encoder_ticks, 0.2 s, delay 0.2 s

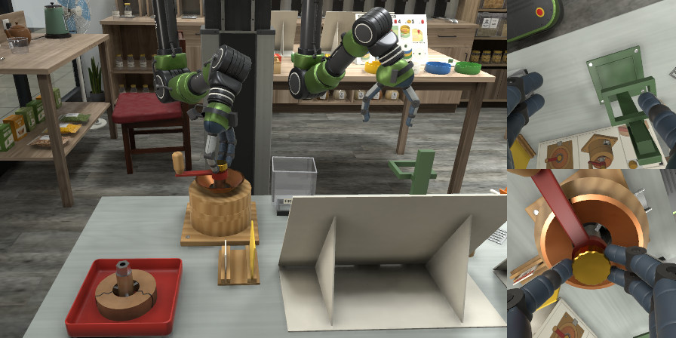R joints -32 1 115 -33 -92 -130, 459 -56 918, 0 1 -100, -90 44 0, 27, tips 0 -24 145, 12 21 147, -12 20 146. L joints 21 -7 139 -28 -101 -147, 364 381 999, 0 -1 -100, 40 92 -1, 92, tips 0 55 146, 12 -54 147, -12 -54 147. Torso joints 656. Base. Camera 1419 -37 1356, -90 6 -43, 6 100 1
1688,2059,3361,1678,1006,565,27,0,-24,145,12,21,147,-12,20,146,2285,1971,3631,1735,901,372,92,0,55,146,12,-54,147,-12,-54,147,656,0,0,2048

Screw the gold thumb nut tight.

1669,2111,3300,1571,833,798,12,0,-8,140,12,10,143,-12,10,143,2286,1970,3632,1735,901,371,92,0,54,146,12,-54,147,-12,-54,147,656,0,0,2048
